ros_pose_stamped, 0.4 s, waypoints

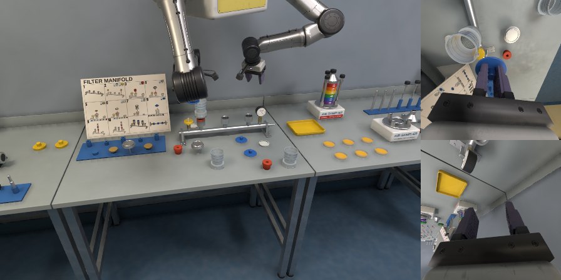R -10 -209 280, 9 -41 -91, 98 21 0, 53. L 100 94 245, 0 0 -100, -58 82 0, 15. Base. Camera -786 846 732, 61 -59 -52, -70 -71 -1
right_pose: {position: {x: -0.0098, y: -0.2094, z: 0.2797}, orientation: {x: 0.614, y: 0.759, z: -0.136, w: 0.169}}
right_gripper: {position: 0.0534}
left_pose: {position: {x: 0.1000, y: 0.0936, z: 0.2451}, orientation: {x: -0.303, y: 0.953, z: -0.001, w: 0.000}}
left_gripper: {position: 0.0146}
base: {forward: 0.0000, left: 0.0000, turn_left: 0.000}

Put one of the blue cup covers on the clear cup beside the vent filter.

right_pose: {position: {x: -0.0102, y: -0.2086, z: 0.2790}, orientation: {x: 0.614, y: 0.759, z: -0.136, w: 0.168}}
left_pose: {position: {x: 0.1166, y: 0.0369, z: 0.2395}, orientation: {x: -0.303, y: 0.953, z: 0.000, w: -0.001}}
left_gripper: {position: 0.0001}
base: {forward: -0.0001, left: -0.0001, turn_left: 0.000}
